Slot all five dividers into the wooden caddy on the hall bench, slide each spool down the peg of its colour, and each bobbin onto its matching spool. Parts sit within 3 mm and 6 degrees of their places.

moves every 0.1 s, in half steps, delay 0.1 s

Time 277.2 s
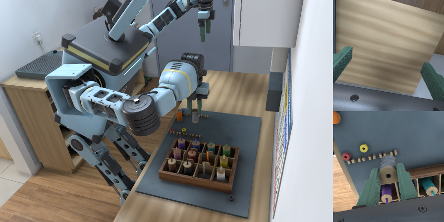C534 R514657473500600500595500468026e467611409 L538615581500600501533500594110e508592644

R503490391
R501496391
R501494391
R503496391
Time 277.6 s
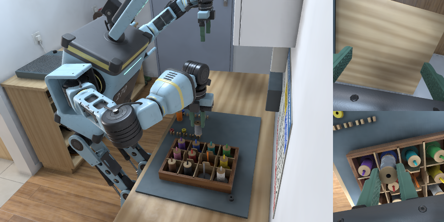C534 R515656449500600501595500468026e454612399 L538615581500600501533500594110e508592644

R502500393
R502502397
R501504405
R501506429
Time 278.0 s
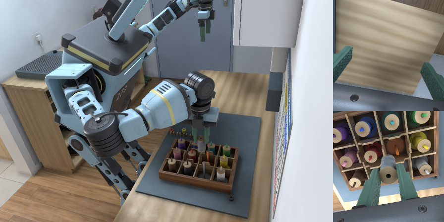C534 R516655426500600501595500468026e445613394 L538615581500600501533500594110e508592644

R501506454e487496494
R501504478498500502500
hold
hold
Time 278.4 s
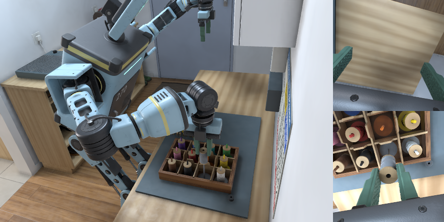C534 R516657418500600500595500468026e443613393 L538615581500600501533500594110e508592644

hold
R500504500
R500510500
R500516500
